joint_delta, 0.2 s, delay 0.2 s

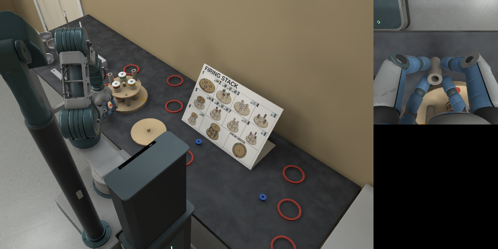R joints 4 37 33 120 0 28 5, 480 -233 810, 0 0 -100, 70 -71 0, 32, tips 0 -25 158, 25 0 158, 0 26 158, -26 0 157. Torso joints 594. Base. Camera -548 265 1907, 47 -48 -74, -72 -70 0

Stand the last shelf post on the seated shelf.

R500500500500500500500483t500509500i491500500m500491500r508500500 B500500500
